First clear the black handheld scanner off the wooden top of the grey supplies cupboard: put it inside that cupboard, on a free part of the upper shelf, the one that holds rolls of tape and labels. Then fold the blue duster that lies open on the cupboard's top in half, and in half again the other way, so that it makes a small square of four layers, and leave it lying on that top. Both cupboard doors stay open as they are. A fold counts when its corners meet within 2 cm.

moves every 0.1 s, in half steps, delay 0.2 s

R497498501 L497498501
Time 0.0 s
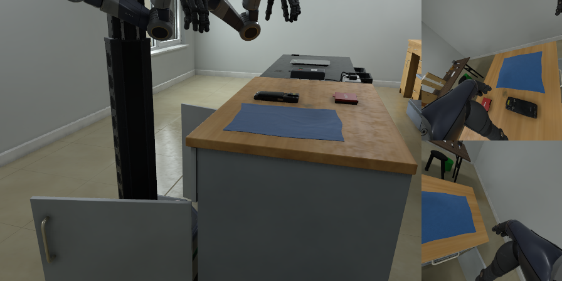C521 R491512506500600500547500412096t515488623i521606624m504606625r487607622l472604602e456513579 L559508573499600500453500588096t515512623i521394624m504394625r487393622l472396602e539518641

hold
Li501500500r500511501l500502501
Li502500500m501500500r500542494l502524507
Lm502500500r502564467l506554496
Li502500500r503552448l507562468
Lr502523454l504539454
Lr501504475l502512462
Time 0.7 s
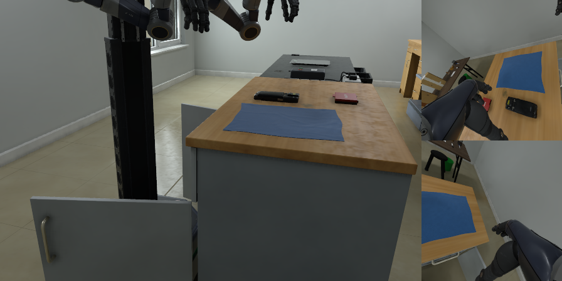C521 R491512505500600500547500412096t515488623i521606624m504606625r487607622l472604602e456513579 L559508573499600500453500588096t515512623i523394624m505394625r488449604l476436606e539518641

hold
Lt500499500i500502501m500501500r500500497
R497502492499494497500 L496508498499504497500t500497501i500504501l500500498e491506505
R498506481498486495500 L496522494500510496500t500488503i499509502m500506501r500500497l500500497e482512516
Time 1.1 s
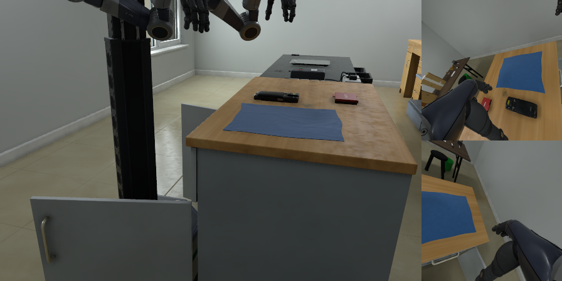C521 R491512506500600500547500412096t515488623i521606624m504606625r487607622l472604602e456513579 L559508573500600500453500588096t515512623i524395624m506394625r490460567l479461561e539518641

R498510466494478493500 L496540489501518494500t500498501i500501500m500503500r500500499l500500499e473526512
R499512453493472490500 L496554485499526493500
R498514446492468488500 L495560482498528490500t500504499r500500501
R499516445492466488500 L495562482498528490500i500499500e458542505
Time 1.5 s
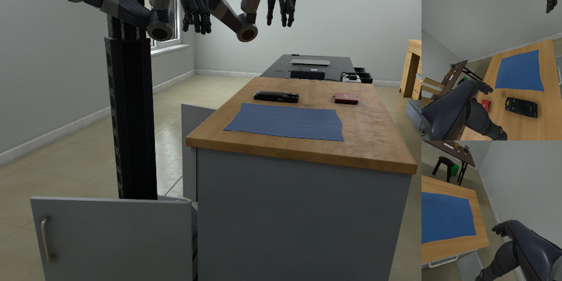C521 R492514500504600498558496418096t515488623i521606624m504606625r487607622l472604602e457514575 L559514572503600500462501593091t515506625i523400626m506398626r490460565l478461559e534523643

R499516445492464488500 L496562485498528490500e458534510
R498514446492464488500 L496562485498528490500e460538497
R500514447492466488500 L496562485498528490500e462542487
R501516445492466488500 L497562483499528488500e463540485
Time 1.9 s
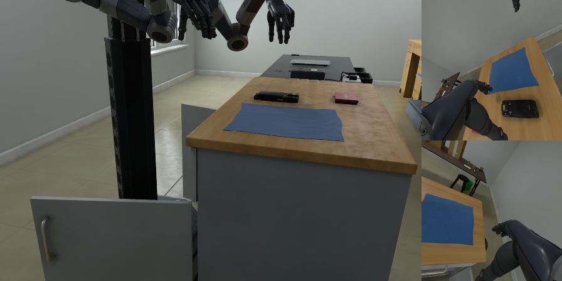C521 R493518487514599495577486437096t515488623i521606624m504606625r487607622l472604602e460515564 L559529567510599497484504599096t515509624i524398625m506397625r490460566l478461560e525532643

R499516445492466488500 L497562483499528488500e465534484
R499514445492466488500 L496562485500528491500e468530483
R499514445492466488500 L496562485500528491500
R499516445492466488500 L496562485498530490500
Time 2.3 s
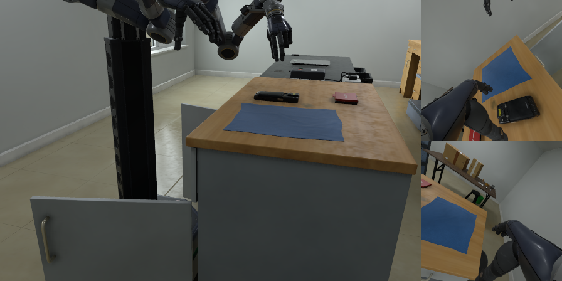C521 R494521475524597494589476460096t515488623i521606624m504606625r487607622l472604602e462514549 L559543563516598493506506600096t515509624i524398625m506397625r490460566l478461560e517540640

R497514453492470490500 L497554488498526490500
R497510463493476492500 L498542490499520493500
R499504478496486494500 L496526494500512496500
R499500493
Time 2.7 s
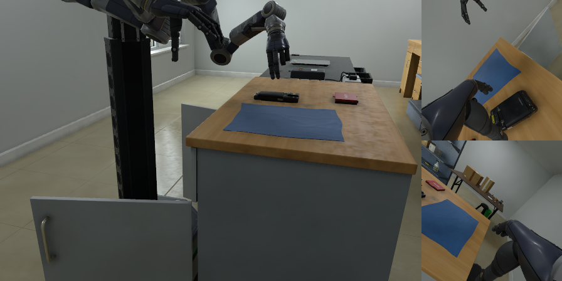C521 R494525463532595495593467484096t515488623i521606624m504606625r487607622l472604602e460513534 L559556560521597489526505596096t515509624i524398625m506397625r490460566l478461560e512544637

hold
R497498503500500500500
hold
hold
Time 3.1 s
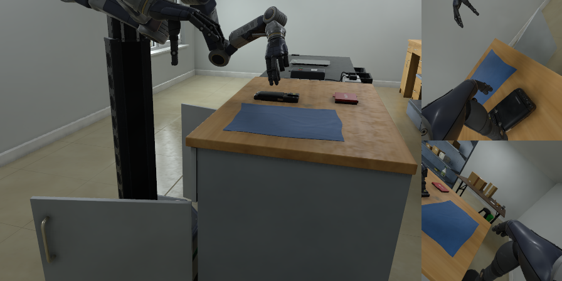C521 R495525461534594496593466489096t515488623i521606624m504606625r487607622l472604602e460513533 L559558559522597488530505595096t515509624i524398625m506397625r490460566l478461560e511545637

hold
hold
L497496503
R495498502
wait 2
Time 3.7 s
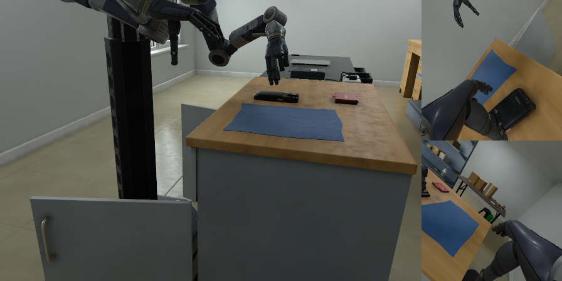C521 R494525461534594496593466489096t515488623i521606624m504606625r487607622l472604602e460513533 L559558559522597488530505595096t515509624i524398625m506397625r490460566l478461560e511544637

L498504499
L503526499500504500500
L508548501500506500500e486512487
L506554501500504500500e479516484
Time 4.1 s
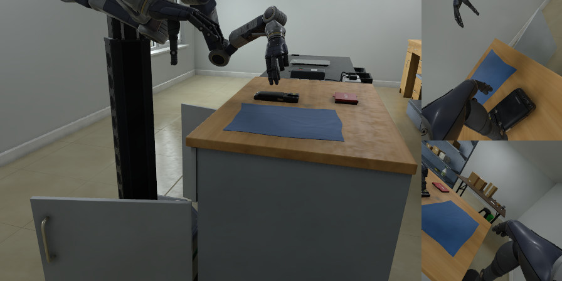C521 R494525462534594496593466489096t515488623i521606624m504606625r487607622l472604602e460513533 L559559559522597488530505595096t515509624i524398625m506397625r490460566l478461560e511545637

L500548500500502500500
L497536501
L497524501
hold
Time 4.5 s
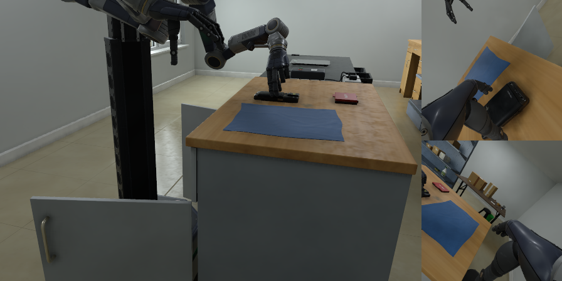C521 R494525461534594496593466489096t515488623i521606624m504606625r487607622l472604602e460513533 L560570559521597487533505594096t515509624i524398625m506397625r490460566l478461560e506548634

hold
hold
L497500501t500495500i500504500m500504500
Li500505500m500505500
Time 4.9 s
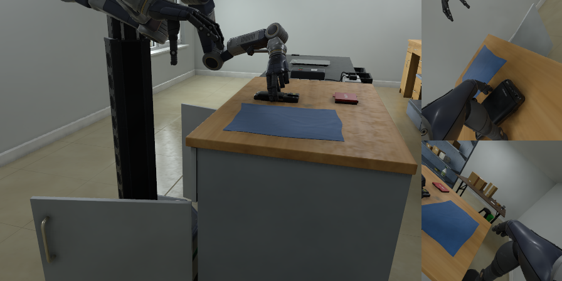C521 R494525462534594496593466489096t515488623i521606624m504606625r487607622l472604602e460513533 L560573559521597488533505594096t515509624i524398625m506397625r490460566l478461560e505548634

Lt500494500m500505500
Lt501493501i500504500m500505500
Lt501492501i500505500m500505500
Lm500505500
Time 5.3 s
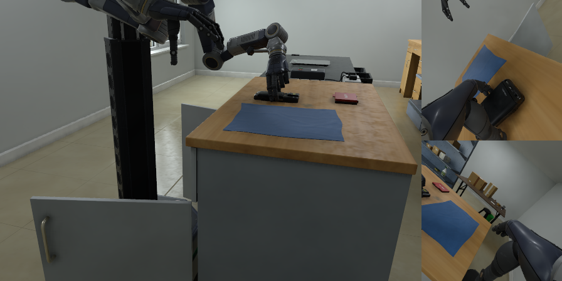C521 R494525462534594496593466489096t515488623i521606624m504606625r487607622l472604602e460513533 L560573559521597488533505594087t514506624i524403625m506403625r490460566l478461560e505548634

Li500504500m501505500
Lt501493500i500504500m501505500
Li500505500m501500500
Lt501493500i500504500m500498500
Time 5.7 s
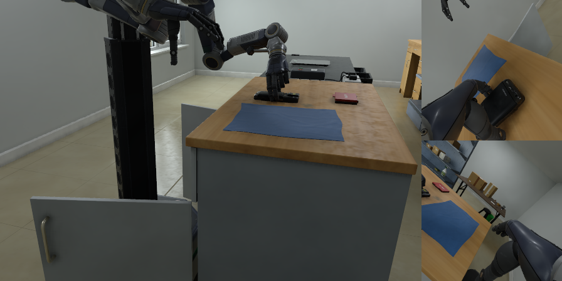C521 R494525462534594496593466489096t515488623i521606624m504606625r487607622l472604602e460513533 L560572559521597488533504594078t514502624i524409625m506408625r490460566l478461560e506548634

Lt502493501i501500500
Lt502492501i500499500
hold
hold
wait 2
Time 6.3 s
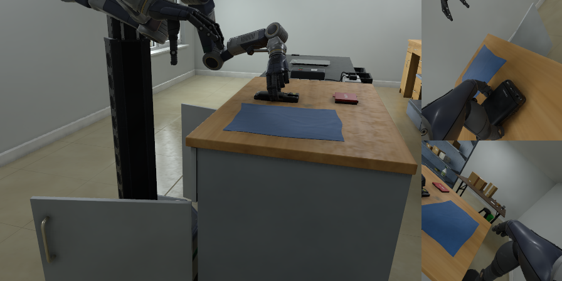C521 R494525462534594496593466489096t515488623i521606624m504606625r487607622l472604602e460513533 L560572559522597488533504594073t513496624i524410625m507406625r490460566l478461560e506548634

hold
Lt502499500
Lt502486500i500507500m500507500r500500499l501500499
Lt503471498i499514500m500514499r500500497l501500497
Lt504459493i499520499m499519497
Lm499515498r500500497
L498502499t505460492i499521498m499517497r500500497l501500497
Li499522498
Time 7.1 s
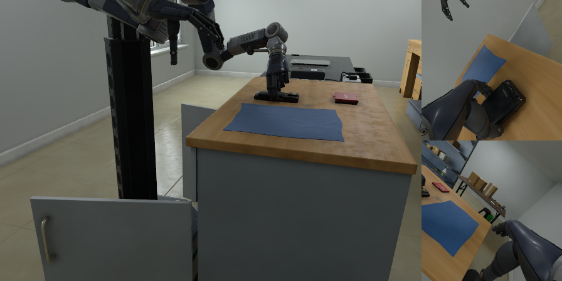C521 R494525462534594496593466489096t515488623i521606624m504606625r487607622l472604602e460513533 L560572559522597488533504594065t513493624i524412625m507412625r490460563l479461557e506548634

Lr500500497
Lr500499497l500500498
hold
hold
Li498522498r500499498l500499498
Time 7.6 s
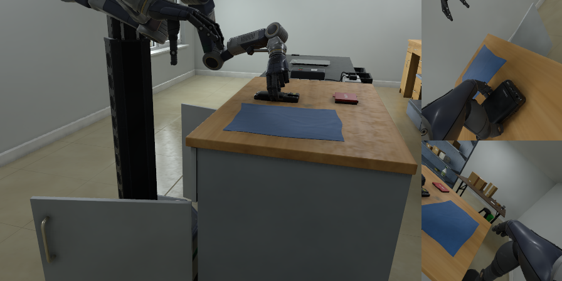C521 R494525462534594496593466489096t515488623i521606624m504606625r487607622l472604602e460513533 L560572559522597488533504594065t513492625i524413625m507412625r490460559l479461554e506548634

hold
hold
Lr499499499l500499499
hold
hold
Lr500498499l500499500
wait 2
L498486499
L496468498
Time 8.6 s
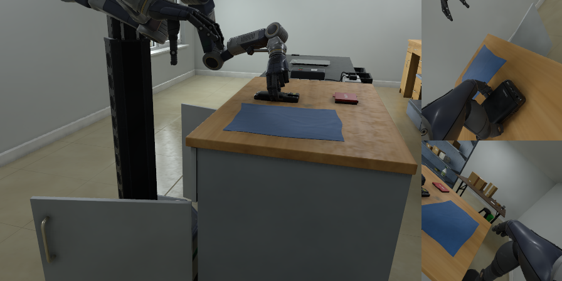C521 R494525462534594496593466489096t515488623i521606624m504606625r487607622l472604602e460513533 L560572559522597488533504594065t513492625i524413625m507412625r490457556l478458551e506548634

L486452492498498499500
L471446482498494499500
L444462464500486500500e485516480
L422484445500478500500
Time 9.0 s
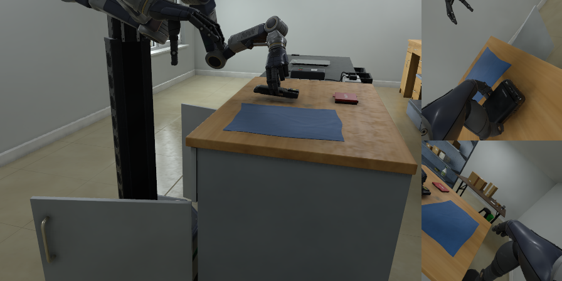C521 R494525462534594496593466489096t515488623i521606624m504606625r487607622l472604602e460513533 L558564557522597488531505595063t515491625i523413626m506413625r490457556l478458551e508547635

L411496435500476500500
L410500437500476500500
L409500443500476500500t502463491m500513498e452518474
L406498451498478499500e479502502
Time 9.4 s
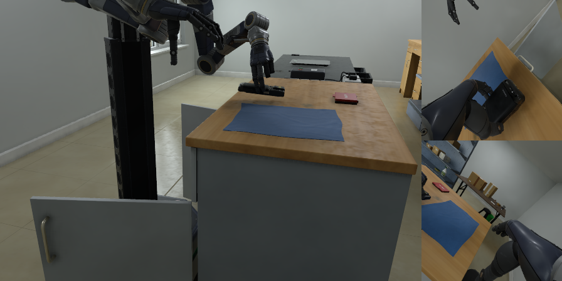C521 R494525461534594496593466489096t515488623i521606624m504606625r487607622l472604602e460513533 L540563544523597493514504599061t515490625i524413626m506415625r490457556l478458551e497554626

L398500463498480499500e502494521
L393502474500482500500e516492518
L390502485500484500500e525490513
L390504496499486502500e529494504
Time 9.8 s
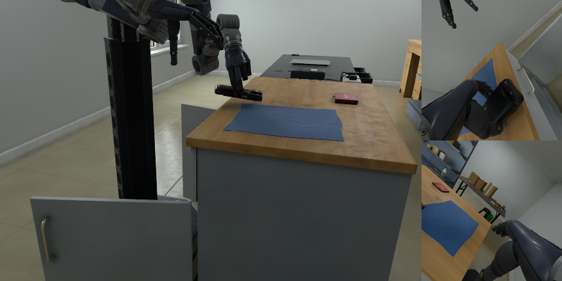C521 R494525462534594496593466489096t515488623i521606624m504606625r487607622l472604602e460513533 L519563535525597496498505600061t514490624i524413626m506414625r490457556l478458551e496553629

L390504505499488502500e528500491
L392504510500488500500
L393510513500486500500
L399522514500484500500
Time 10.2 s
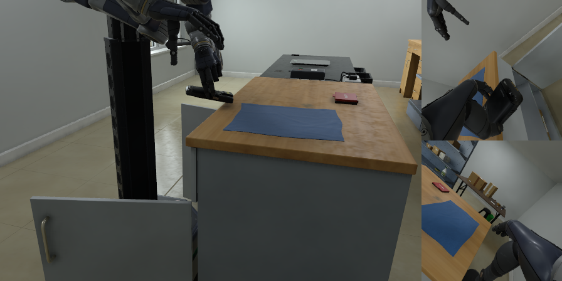C521 R494525462534594496593466489096t515488623i521606624m504606625r487607622l472604602e460513533 L495564536525597498488505599062t514490624i524413626m506414625r490457556l478458551e502552627

L423546511500476500500
L448572509500466500500
L477586507500462500500
L500592504499464502500
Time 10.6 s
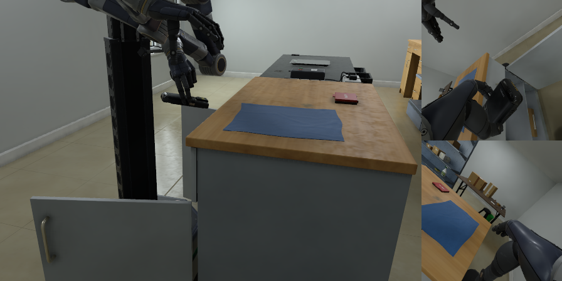C521 R494525461534594496593466489096t515488623i521606624m504606625r487607622l472604602e460513533 L478574538525597503469505595061t514490624i524413626m506414625r490457556l478458551e502555619

L511596505499464502500
L513596506500462500500
L512594503500462500500
L512594503500464500500
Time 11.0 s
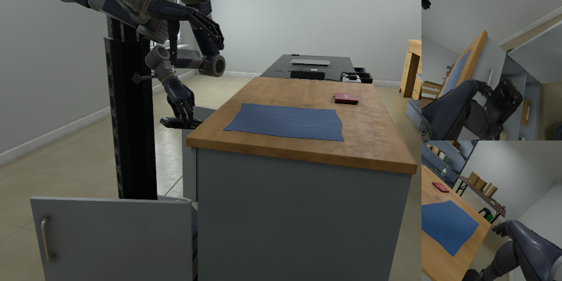C521 R494525461534594496593466489096t515488623i521606624m504606625r487607622l472604602e460513533 L479596539523597509444505583061t514490624i524413626m506414625r490457556l478458551e501556619

L513594506500464500500
L513590506500464500500
L509574504499470502500
L505554502499478502500
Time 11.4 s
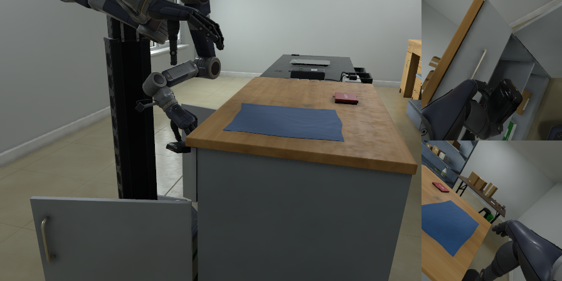C521 R494525461534594496593466489096t515488623i521606624m504606625r487607622l472604602e460513533 L482617540520597516423505564061t514490624i524413626m506414625r490457556l478458551e495557614

L504528502500488500500
hold
hold
hold
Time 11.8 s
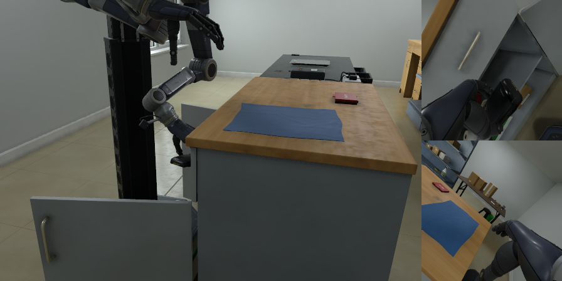C521 R494525461534594496593466489096t515488623i521606624m504606625r487607622l472604602e460513533 L483625540517597518417505555061t514490624i524413626m506414625r490457556l478458551e493558611

L497498501
R499506502e503502499 L497506501e502508495
R499518502e503514499 L497518501e502520495
R499532502e501530498 L499530502e501534498
R497542501e498542499 L500540500e498542499
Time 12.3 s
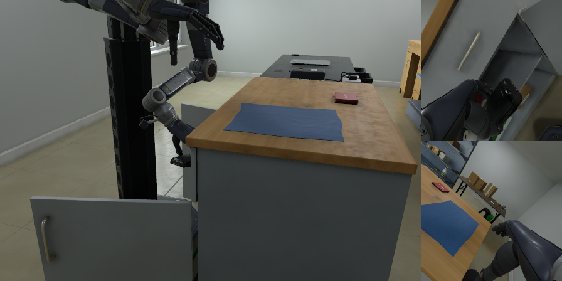C521 R494526462534594496593466489096t515488623i521606624m504606625r487607622l472604602e460514533 L483627541517597518417505555061t514490624i524413626m506414625r490457556l478458551e494560611

R497552501e497548501 L498550499e497544497
R497550501e498546499 L497548501e497542497
R499542502e498542499 L499540502e498540499
R499538502e499540497 L499536502e498540499
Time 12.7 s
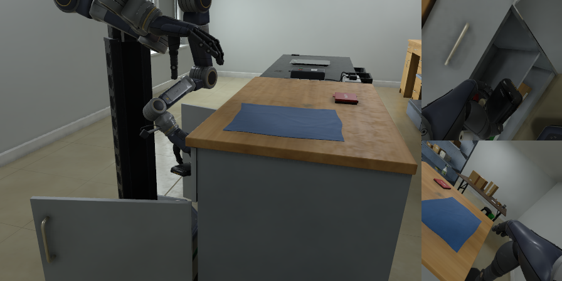C521 R494537461534594496593466489096t515488623i521606624m504606625r487607622l472604602e460524533 L483637540517597518417505555061t514490624i524413626m506414625r490457556l478458551e493569611

R497538501e501540498 L499536502e499540497
R497536501e501538498 L500536500e499540497
R497536501e501538498 L500536500e498540499
R499536502e501540498 L497536501e498540499
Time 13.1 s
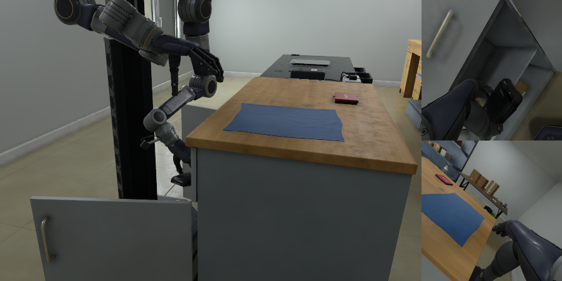C521 R494546461534594496593466489096t515488623i521606624m504606625r487607622l472604602e460533533 L483646541517597518417505555061t514490624i524413626m506414625r490457556l478458551e493578611

R499538502e500540500 L497538501e499540497
R499538502e500540500 L499536502e499540497
R497534503e501538498 L500532500e500540500
R497524501e502530496 L500524500e502538501
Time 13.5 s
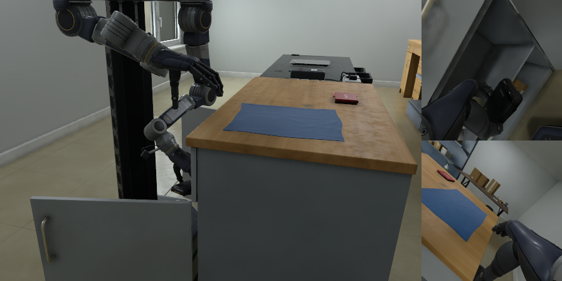C521 R494554461534594496593466489096t515488623i521606624m504606625r487607622l472604602e460542533 L483655540517597518417505555061t514490624i524413626m506414625r490457556l478458551e493587611

R497510501e502516496 Le500522500
L497500501t502464492
hold
R499500502
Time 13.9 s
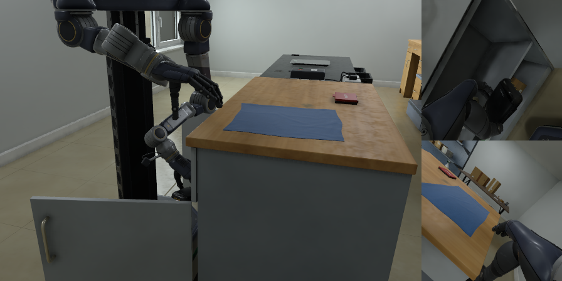C521 R494559461534594496593466489096t515488623i521606624m504606625r487607622l472604602e460546533 L483659540517597518417505555061t514490624i524413626m506414625r490457556l478458551e494592611

hold
L500500500
L511514500503498497500
L526532501507498494500
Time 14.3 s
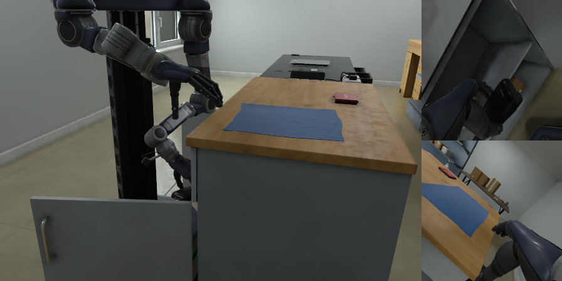C521 R494559461534594496593466489096t515488623i521606624m504606625r487607622l472604602e460546533 L483659540517597518417505555061t513490624i524413626m506414625r490457556l478458551e494592611

L542554499510500493500
L555570499510500492500
L563574498511500490500
L568568496510500492500
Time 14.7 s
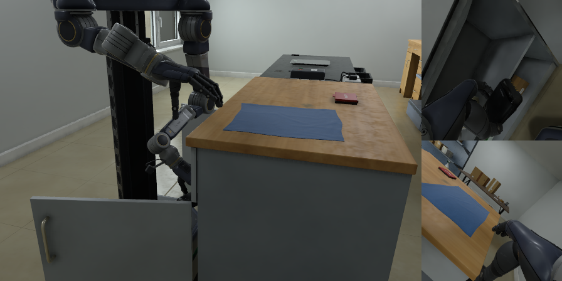C521 R494559461534594496593466489096t515488623i521606624m504606625r487607622l472604602e460546533 L490669540521595524417505555061t513490624i524413626m506414625r490457556l478458551e490593608

L575552490509500495500
L579536485504500495500
L581522482502500496500
L584512479
